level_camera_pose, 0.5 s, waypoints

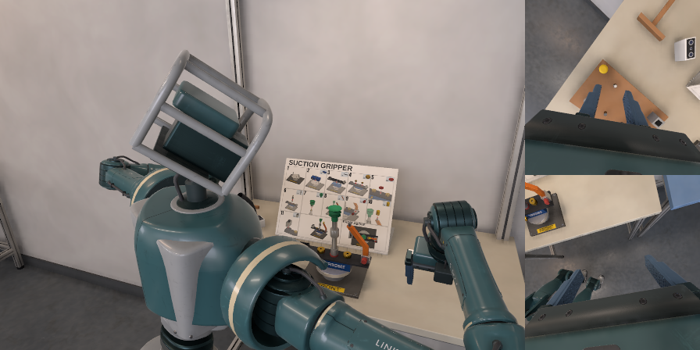R 332 540 657, 17 92 35, 90 0 -44, 110. L -211 721 1285, -1 97 24, 100 0 5, 40. Base. Camera 1644, -2 39 92, 100 6 0
R583635414517592535590500456110 L447680571499597524600500505040 B500500500

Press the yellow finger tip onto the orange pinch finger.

L441687580497598520599500515040
